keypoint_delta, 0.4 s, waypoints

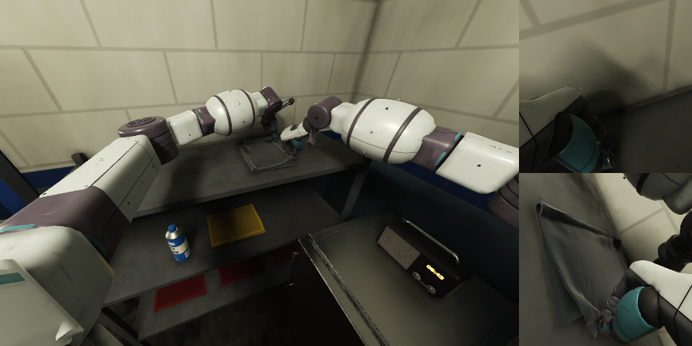R 149 342 687, 22 91 35, -80 -4 59, 0, tips 21 53 153, 24 74 155, 9 54 85. L 73 341 870, 28 95 12, 40 -1 -92, 0, tips 22 -43 154, 26 -63 155, 9 -56 78. Head 25 33. Camera 1563, 0 54 84, 100 0 0

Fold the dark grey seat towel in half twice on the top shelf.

R493487500505500497498500502t504527488i506470487m500500495 L496486497499500501499500501t502467488i505529487m500500500
